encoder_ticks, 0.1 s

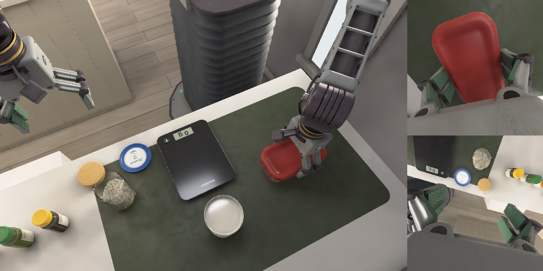R joints 26 98 -10 101 101 -105 10, 439 -576 303, 0 0 -100, 0 -100 0, 112. L joints 86 -4 -96 50 -89 83 -37, 652 -103 65, -1 -1 -100, -100 0 1, 97. Torso joints 331. Camera 824 -425 712, -45 17 -88, 42 91 -4
2343,3164,1937,3194,3192,858,2158,112,3022,2007,960,2612,1033,2989,1631,97,331

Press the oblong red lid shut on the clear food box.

2345,3165,1936,3195,3193,859,2158,112,3023,2014,959,2625,1032,2989,1637,84,331
